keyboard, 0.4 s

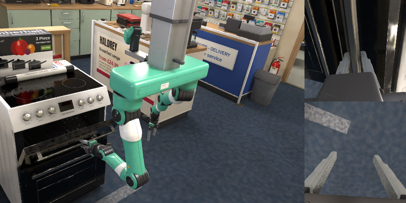R 146 1154 1667, 0 100 1, 51 -1 86, 80. L -280 949 1226, -66 34 67, -24 -94 24, 22. Base. Camera 1623, 6 45 89, 99 -13 0

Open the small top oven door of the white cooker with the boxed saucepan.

L> d24 f68 s25 i2 j2 z14
